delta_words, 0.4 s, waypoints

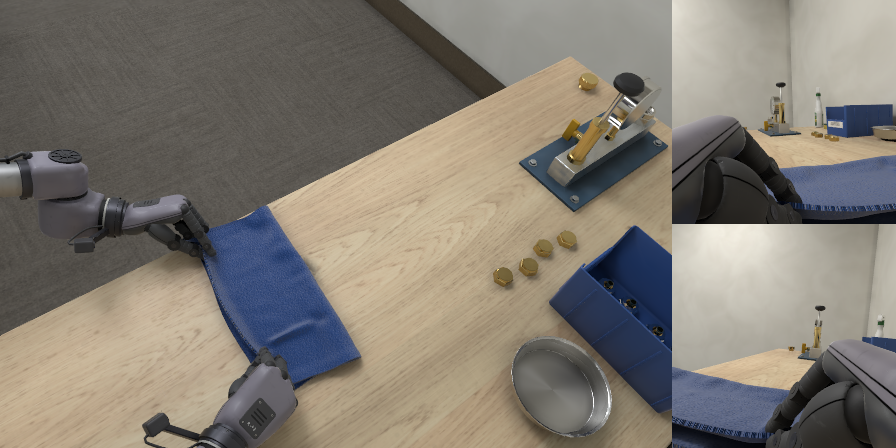R -36 732 260, 2 68 73, 73 -51 45, 0, tips 14 40 125, 21 51 126, 5 45 62, -12 43 56, -28 40 51. L -146 732 441, 70 64 -32, -69 51 -51, 0, tips 14 -40 126, 21 -52 126, 5 -45 62, -12 -43 56, -28 -40 51. Base. Camera 757, 8 82 57, 100 -10 0

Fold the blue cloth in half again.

R right 1 down 1 away 1 tipaway 0 open 1t502507497i499494497m500500503r500499503l500499503 L right 1 down 1 away 1 tipaway 0t502492496i499508497m500500503r500501503l500501503 B500500500
